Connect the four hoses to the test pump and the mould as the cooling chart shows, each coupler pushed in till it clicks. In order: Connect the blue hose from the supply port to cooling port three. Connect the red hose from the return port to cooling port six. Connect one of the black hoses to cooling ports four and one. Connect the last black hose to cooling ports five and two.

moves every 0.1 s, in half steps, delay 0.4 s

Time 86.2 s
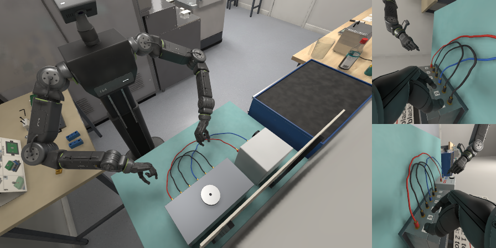C552 R448690321541571443581499558016t513520604i513559605m506537562r492534555l482533550e341648337 L516692370541571443581500559015t513480604i513441605m505464562r492466555l482468550e508640476

hold
hold
hold
hold
hold
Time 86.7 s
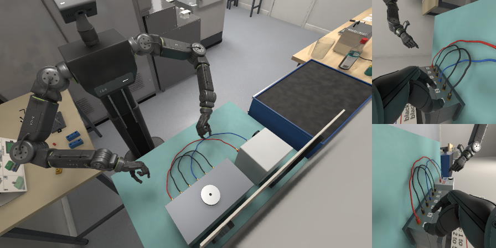C552 R442688321541571444581499558016t513520604i513559605m506537562r492534555l482533550e333644337 L517689376541571443581500559015t513480604i513441605m505464562r492466555l482468550e508635483

hold
hold
hold
hold
hold
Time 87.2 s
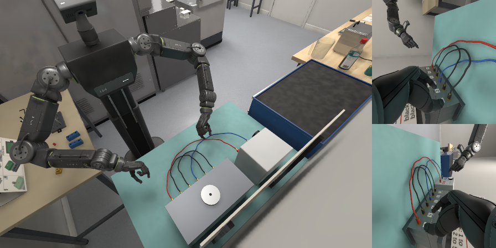C552 R442688321541572444581499559016t513520604i513559605m506537562r492534555l482533550e333644337 L517688376541571443581500559015t513480604i513441605m505464562r492466555l482468550e508634483

hold
hold
hold
hold
hold
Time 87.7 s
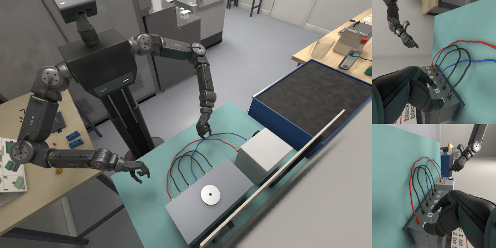C552 R442688321541572444581499559016t513520604i513559605m506537562r492534555l482533550e333644337 L517689376541571443581500559015t513480604i513441605m505464562r492466555l482468550e508634483

done
